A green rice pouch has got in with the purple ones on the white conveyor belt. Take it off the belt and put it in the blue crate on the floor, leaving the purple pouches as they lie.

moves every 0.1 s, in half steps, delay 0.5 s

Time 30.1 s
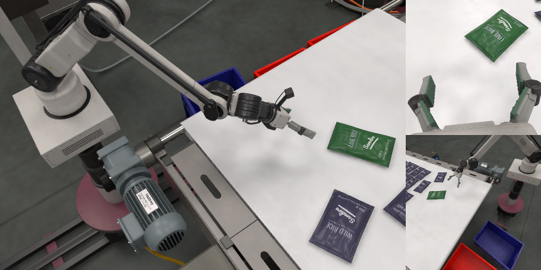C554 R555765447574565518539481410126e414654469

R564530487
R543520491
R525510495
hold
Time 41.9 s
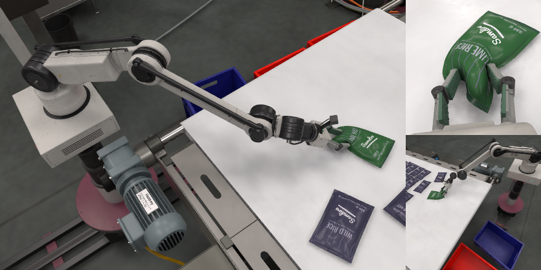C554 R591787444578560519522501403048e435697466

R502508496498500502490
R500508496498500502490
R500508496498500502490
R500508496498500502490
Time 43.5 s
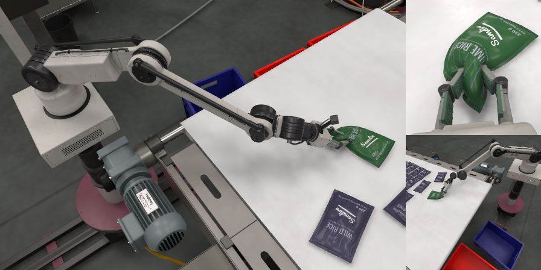C554 R591787443578560518522500402020e435697466

R502508502500500500491
R504508502500500500492
R506508503500500500492
R506508503498500500492
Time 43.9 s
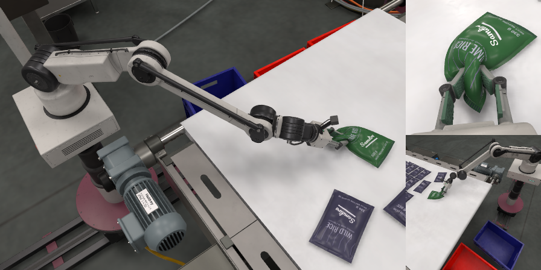C554 R591787443578560518522500402017e434697466

hold
hold
hold
hold
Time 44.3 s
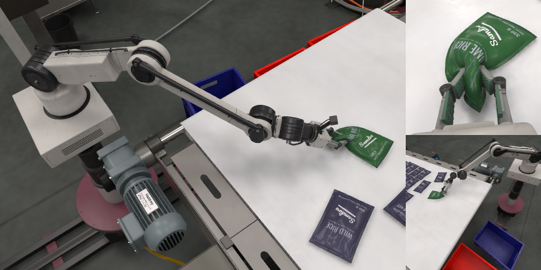C554 R590787443578560518522500403014e434696465

hold
R506494501
R506476499
R506450499
R500422498
R498396500
R496378502
R495366506
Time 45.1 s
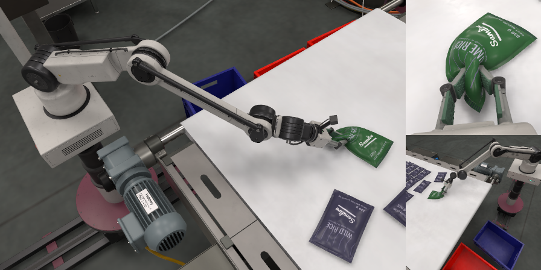C554 R591787443578560518523500403013e434696466

R493362509
R489364513
R482366520
R472374539
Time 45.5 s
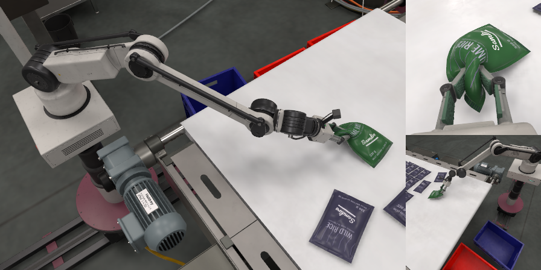C554 R592778443578560518523500403012e433690466

R462388558
R454410574
R450432577
R452452569
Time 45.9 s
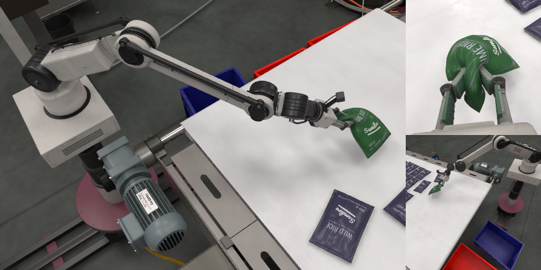C554 R591758444577561518522500403012e429677468

R460466558
R474480539
R486488521
hold
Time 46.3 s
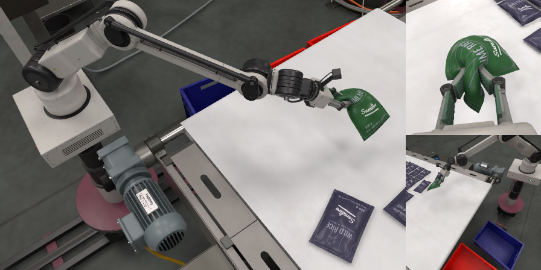C554 R585739453578560518522500403012e420659474

R498498502
hold
R498498500500500498500
hold
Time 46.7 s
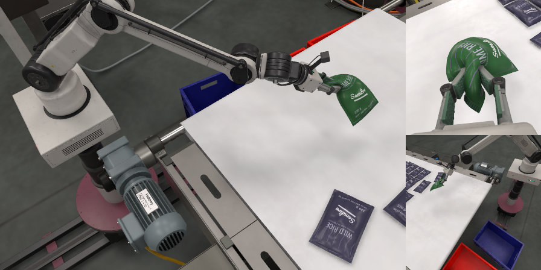C554 R579734461578560518522500403012e416652477

R497498514
R492498541500496498500
R484498577500492498500
R473496606500488498500
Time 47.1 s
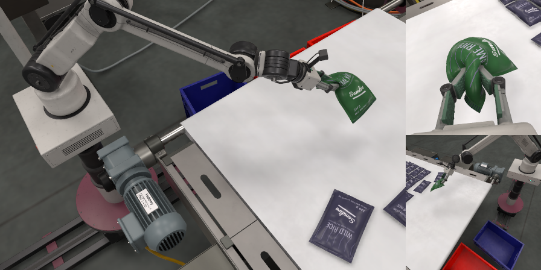C554 R578734462578560518522500403012e415651478

R464494627500486500500
R457494638500484500500
R452496646500482500500
R448498647500482498500
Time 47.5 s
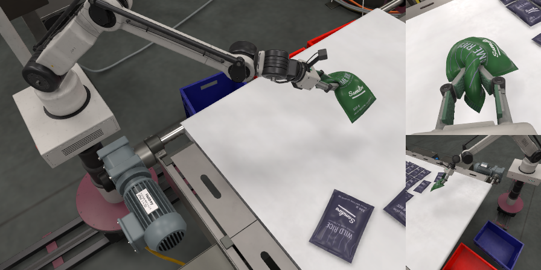C554 R578734463578560518523500403012e415651478

R444500645500482498500
R441502641500482500500
R437500636500482500500
R435498634500480500500
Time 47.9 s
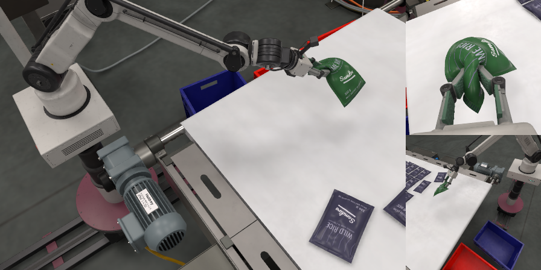C554 R573733480577560523529500404012e412646485

R431498635500480500500
R427502637500480500500
R421508636500482498500
R415512634502482498500
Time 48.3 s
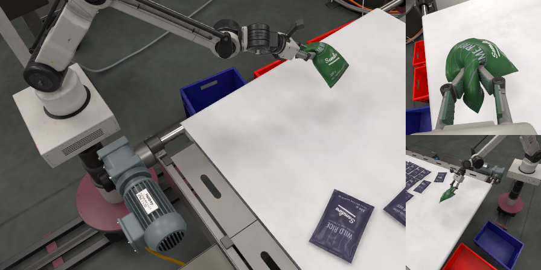C554 R565733503574560530537500407012e407640492

R411514633502480498500
R410516631502480500500
R408518629500480500500
R404522625500480500500
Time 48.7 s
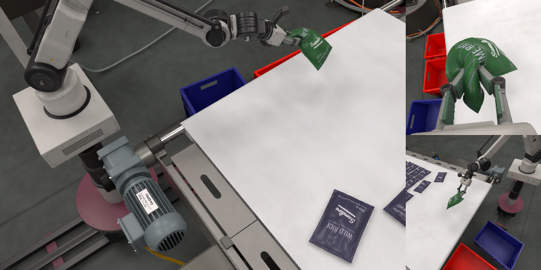C554 R555733523571560537546500411012e402636499

R403526618500480500500
R402534612500480500500
R402544604500480500500
R401554596500480500500
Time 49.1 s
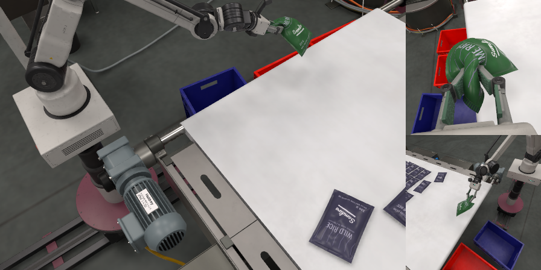C554 R542736544567560544555500416012e397632505

R400564590500480500500
R399574584500482500500
R401584578500482500500
R402594574500484500500
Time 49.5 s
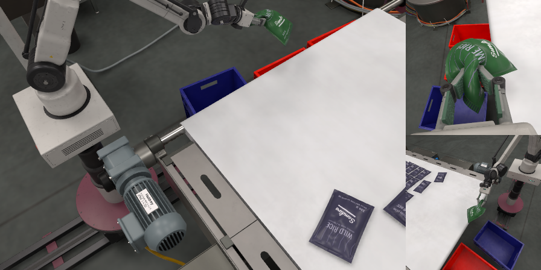C554 R525740564562560551564500423012e392629512

R406602566500484500500
R413610561500484500500
R424610554500486500500
R433604547500488500500
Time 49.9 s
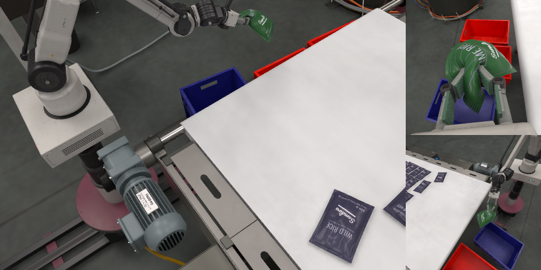C554 R512749576557560556570499429012e392630516

R444588538500490502500
R453570529500492502500
R468548519
R481526510500496500500
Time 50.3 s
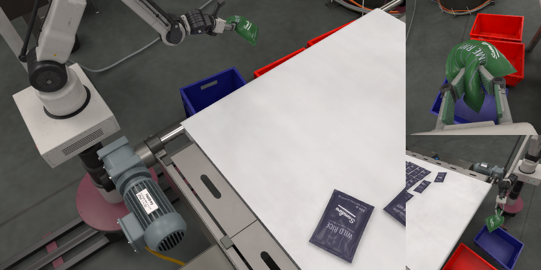C554 R497764587553560560576499435012e397635524

hold
hold
hold
hold
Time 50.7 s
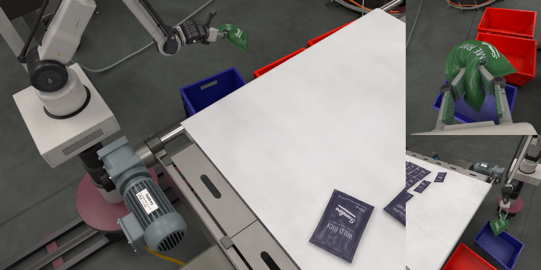C554 R487780594549560563580500439012e405645532

hold
R500500500
R500506500e500508500
R500514500502500498500e500516500
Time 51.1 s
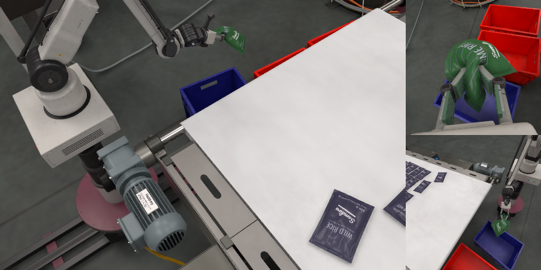C554 R485782595548560564580500440012e406646532

R500522500e498526500
R500532500e498534500
R500540500e498542500
R500548500e500548500
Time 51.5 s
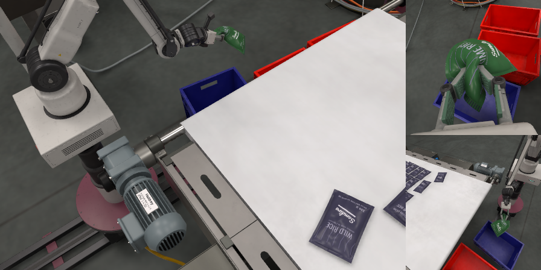C554 R485783595548560564580500440012e406646532

R500552500e502552502
R498552498e500552500
R498552498e500552500
R498548498e498550498
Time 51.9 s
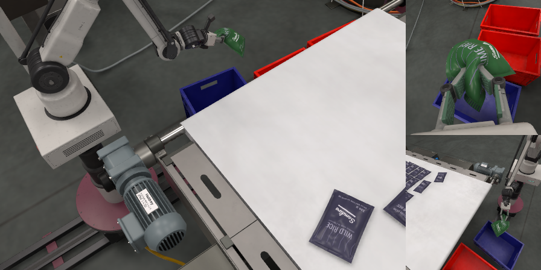C554 R485786595548560564580500440012e406651533

R500552500e496552500
R500546500e496548500
R500546500e496546500
R500538500e494540499
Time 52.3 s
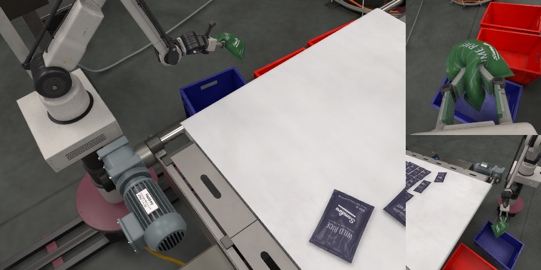C554 R486794595548560564580500440012e407657533

R500540500e494540499
R500532500e492534499
R498534500e494536499
R498538500e492540499
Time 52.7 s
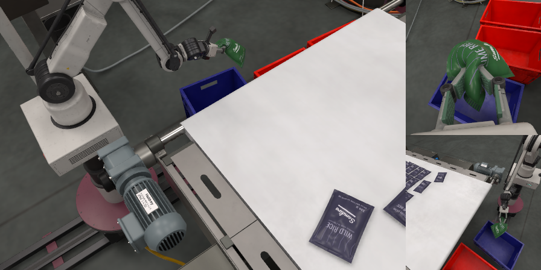C554 R486802595548560564580500440012e407667533

R498540500e494544497
R500548500e494550497
R500546498e496550498
R500552498e496554498
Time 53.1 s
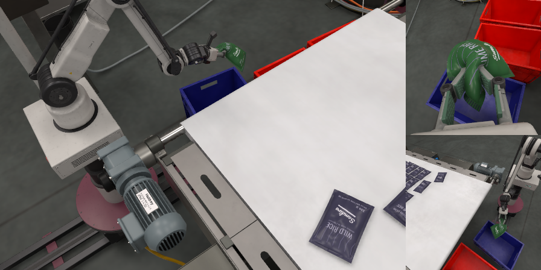C554 R486808595548560564580500440012e408671533

R500554498e498556498
R500554500e498556500
R500556500e498556502
R500548500e496548500
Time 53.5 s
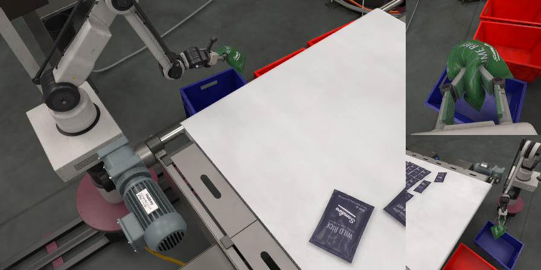C554 R485814595548560564580500440012e407677533

R500538500e494538499
R500528500e492530499
R500530500e492532499
R500532500e492536499
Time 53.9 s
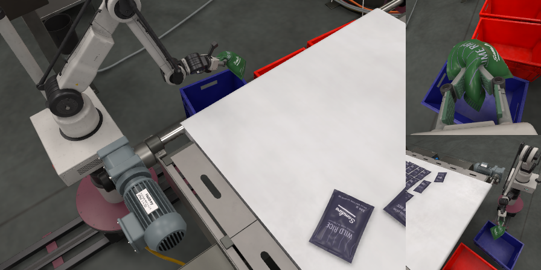C554 R485822595548560564580500440012e407686533

R498544500e494546497
R498546500e494548497
R498548500e496550500
R500548500e496550500
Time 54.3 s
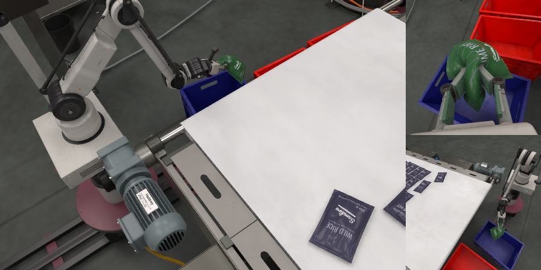C554 R486829595548560564580500440012e407693533

R500548498e494550499
R500550498e496550500
R500544498e496544500
R500534500e496536500
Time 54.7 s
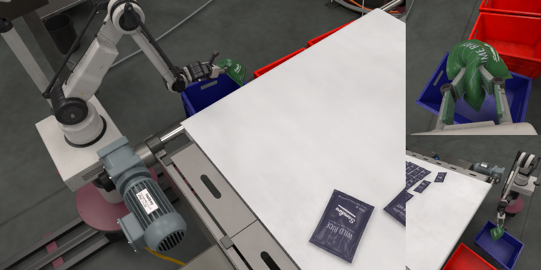C554 R485836595548560564580500440012e407700533

R500534500e492536499
R500536500e492538499
R500540500e494542499
R500540500e494542499
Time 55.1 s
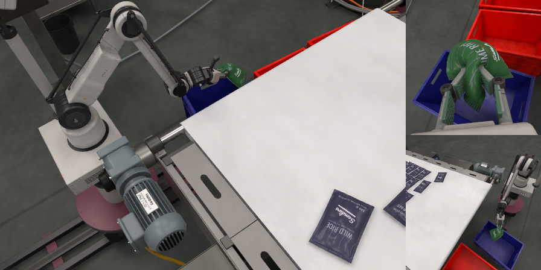C554 R485844595548560564580500440012e407708533

R500538500e494542497
R500544500e494546497
R498546500e496548500
R498548500e496550498
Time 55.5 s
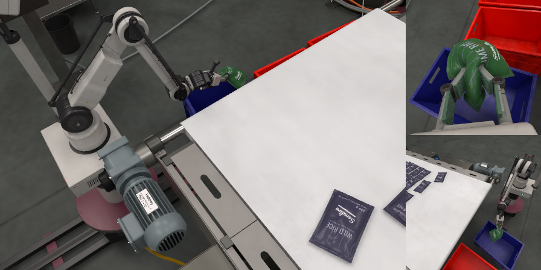C554 R485849595548560564580500440012e407712533

R498552500e498554498
R500556500e496556500
R500548500e496548500
R500538500e496540500
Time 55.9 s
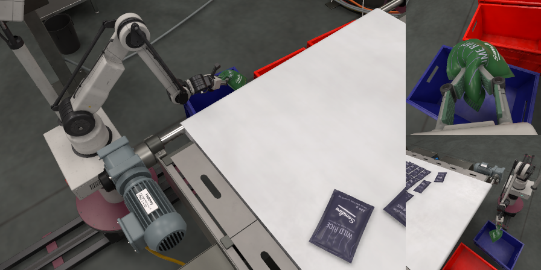C554 R486855595548560564580500440012e407719533

R500536498e494538497
R500540498e492542499
R500542498e496544498
R500544500e494546499
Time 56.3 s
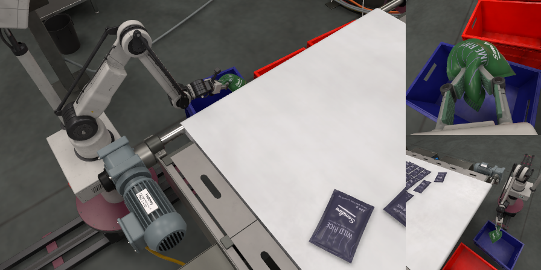C554 R485863595548560564580500440012e407727533

R500542500e494544499
R500542500e494544499
R500540500e492542499
R500536500e492540499
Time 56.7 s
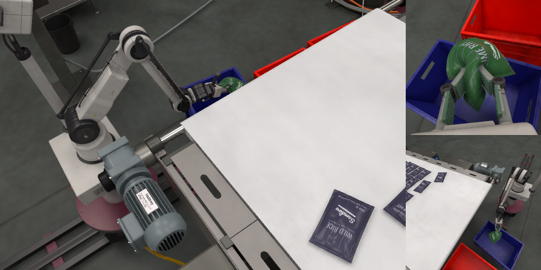C554 R485869595548560564580500440012e407733533

R500530500e488536495
R498522500e488528497
R498514500e492518497
hold
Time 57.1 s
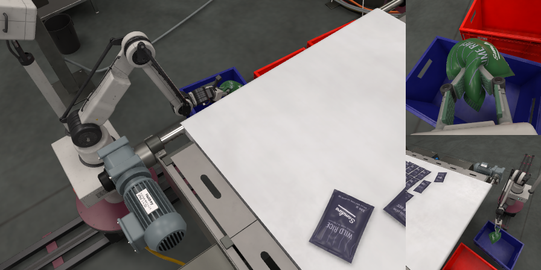C554 R486876595548560564580500440012e407740533

hold
hold
hold
hold
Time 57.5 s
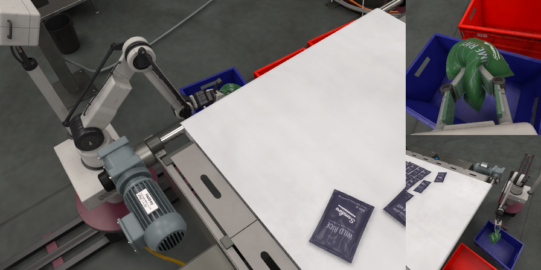C554 R485882595548560564580500440012e406745532

hold
hold
hold
hold
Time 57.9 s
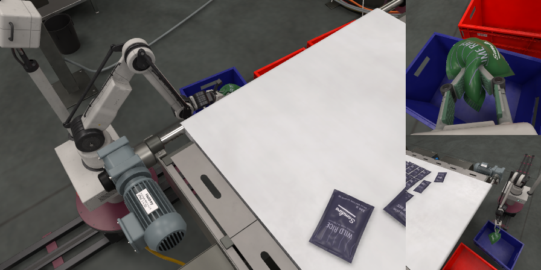C554 R485882595548560564580500440012e406746532

hold
hold
hold
hold
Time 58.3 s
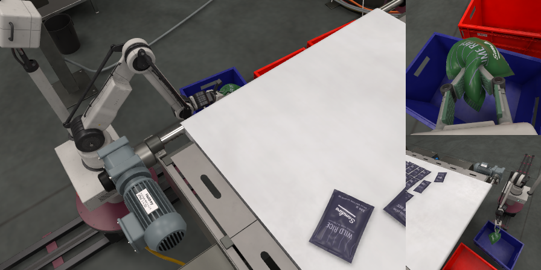C554 R485883595548560564580500440012e406746532

hold
hold
hold
hold
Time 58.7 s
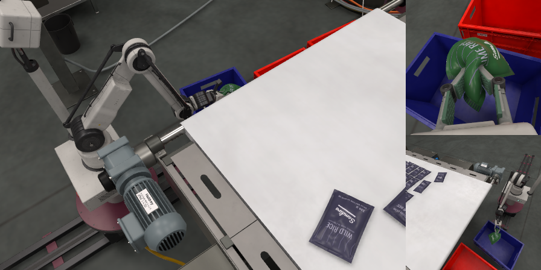C554 R485883595548560564580500440012e406746532

hold
hold
hold
hold
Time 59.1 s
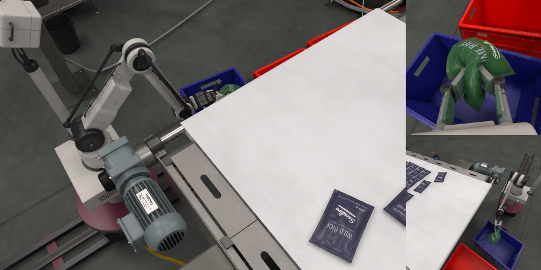C554 R485883595548560564580500440012e406746532

hold
hold
hold
hold
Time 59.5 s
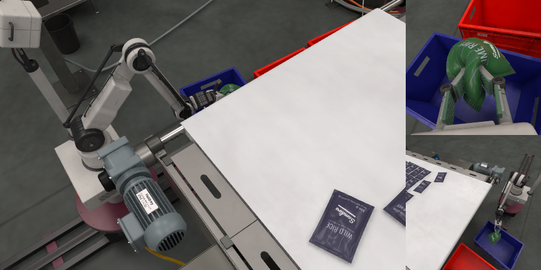C554 R485883595548560564580500440012e406746532

hold
hold
hold
hold
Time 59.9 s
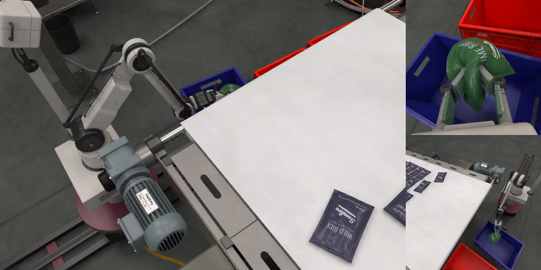C554 R485883595548560564580500440012e406746532

R502518504496502502500
R505542509489502505500
R506576515483502510500
R506604515476502514500
